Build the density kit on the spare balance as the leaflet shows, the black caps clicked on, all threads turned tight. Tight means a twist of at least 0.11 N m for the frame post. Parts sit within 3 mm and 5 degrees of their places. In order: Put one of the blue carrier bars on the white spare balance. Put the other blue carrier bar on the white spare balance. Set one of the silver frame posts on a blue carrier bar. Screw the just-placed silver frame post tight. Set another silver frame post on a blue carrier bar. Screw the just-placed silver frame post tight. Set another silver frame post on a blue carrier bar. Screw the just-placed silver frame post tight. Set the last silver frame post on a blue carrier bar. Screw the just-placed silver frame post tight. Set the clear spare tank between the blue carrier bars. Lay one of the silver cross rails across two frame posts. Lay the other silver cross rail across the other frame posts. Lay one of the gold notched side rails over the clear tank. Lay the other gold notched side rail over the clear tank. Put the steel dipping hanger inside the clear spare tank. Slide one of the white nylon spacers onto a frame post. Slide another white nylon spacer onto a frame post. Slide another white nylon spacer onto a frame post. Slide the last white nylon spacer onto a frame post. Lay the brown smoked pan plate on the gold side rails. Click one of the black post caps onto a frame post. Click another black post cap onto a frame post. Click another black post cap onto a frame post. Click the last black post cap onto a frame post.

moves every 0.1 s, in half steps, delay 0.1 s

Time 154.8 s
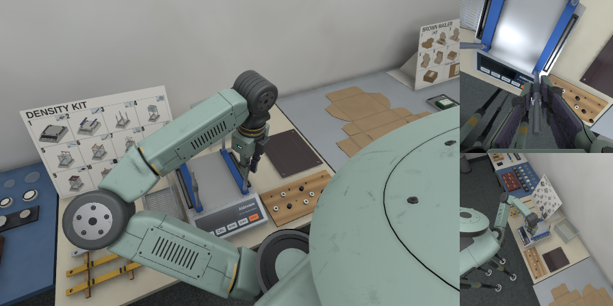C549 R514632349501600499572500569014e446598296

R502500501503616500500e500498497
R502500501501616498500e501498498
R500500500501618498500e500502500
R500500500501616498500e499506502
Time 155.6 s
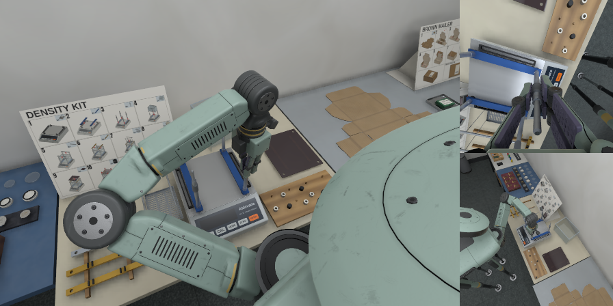C549 R514633349500600500555500416013e446599297

R500500500498616499500e500496497
R500500500500616500500e500498497
R500500500501616498500e500500497
R500500500500618500500e500500500
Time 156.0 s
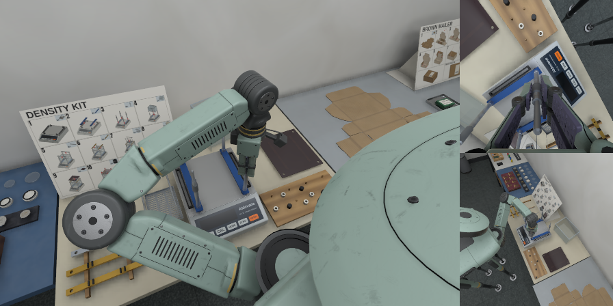C549 R514633349500600500459500409013e446598296

R500500500500618500500e499502502
R500500500500616500500e499504502
R500500500500616500500e499502502
R500500500500618500500e499502502
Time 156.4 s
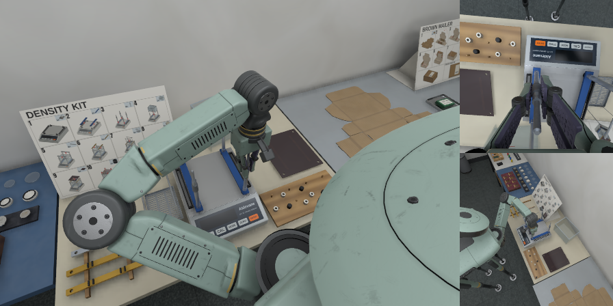C549 R514633349500600500407500464013e446599296

R499500502500618500500e499502502
R499500502500600500510e495518512
R499500502500520500509
R500500500500432500500e509454464
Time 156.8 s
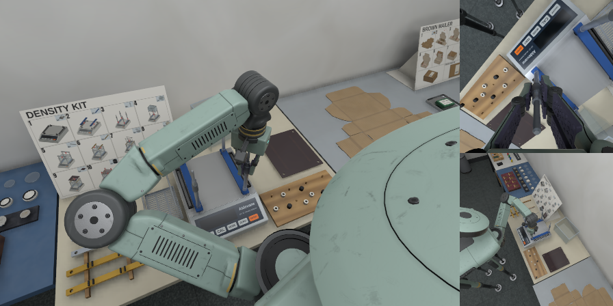C549 R514633349500600500412500547018e446600297

R500500497500390500500
R501500498500386500500e515452463
R499500502500382500500e507480485
R499500502500382500500e501496496
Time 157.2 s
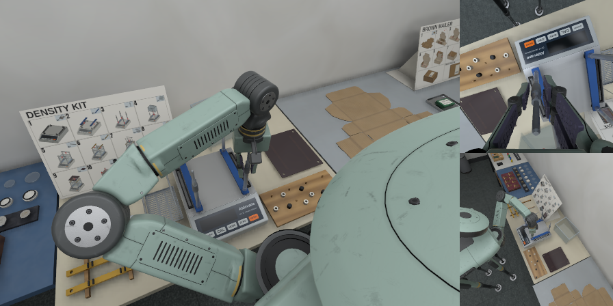C549 R514633349500600500402500481023e448590290

R500500500500384500500e501498496
R501500498500382500500e499504502
R500500500500382500500e497506503
R500500500500384500500e500500500
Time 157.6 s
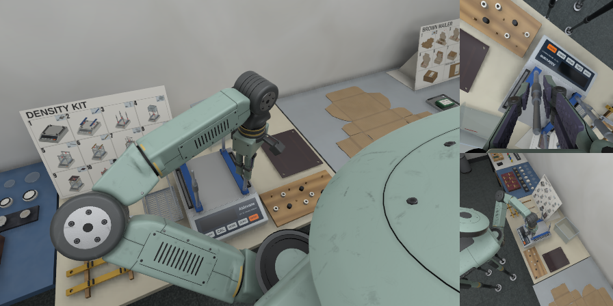C549 R514633349500600500464500407023e448589289

R500500500500384500500e501496496
R500500500500384500500e503494497
R500500500500380500500e500500500
R500500500499384502500e499504504
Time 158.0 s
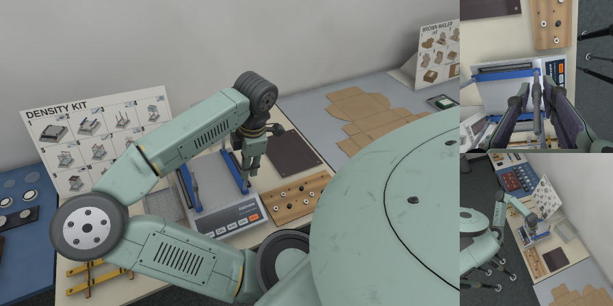C549 R514633349500600500549500413023e448589289

R500500500499384502500e500502503
R500500500500384500500e500500500
R500500500500382500500e498500499
R500500500500384500500e501498498
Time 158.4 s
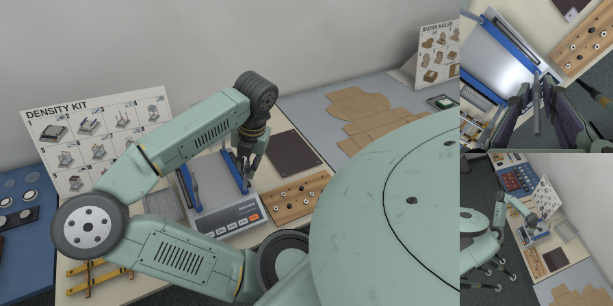C549 R514633349500600500596500473023e448589289

R500500500500384500500e500504503
R500500500499386502500e498506506
R500500500499382502500e500500503
R500500500500384500500e502494494
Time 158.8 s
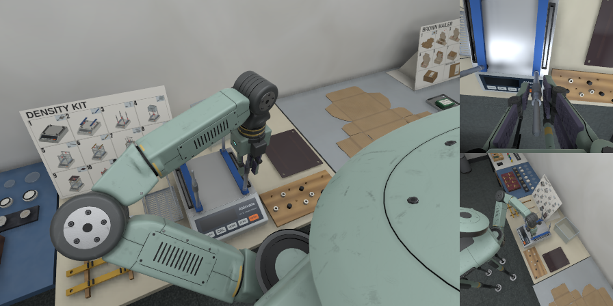C549 R514633349500600499576500565023e448589289

R500500500500382500500e504492493
R500500500500382500500e504492495
R500500500499382502500e511474483
R500500500499390502500e512472482
